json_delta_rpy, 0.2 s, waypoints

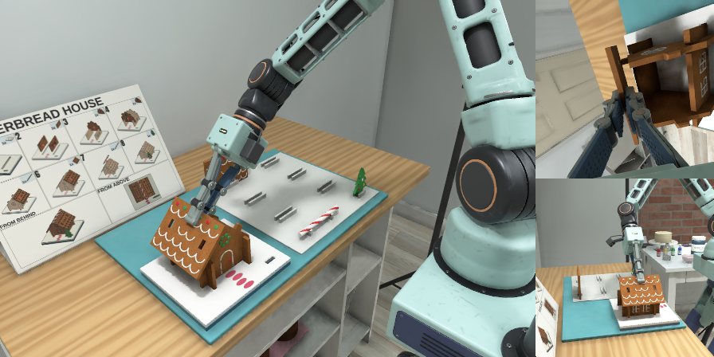R 453 223 150, 1 71 -71, 0 -71 -71, 6. Base. Camera -48 572 579, 59 -63 -51, -74 -68 -2

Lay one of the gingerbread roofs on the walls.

{"arm": {"position": {"x": -0.1, "y": -2.8, "z": -2.0}, "rotation": {"roll": 0.0, "pitch": 0.0, "yaw": 0.1}, "grip": 0.00}, "base": {"forward": -0.2, "left": -0.2, "turn_left": 0.0}}
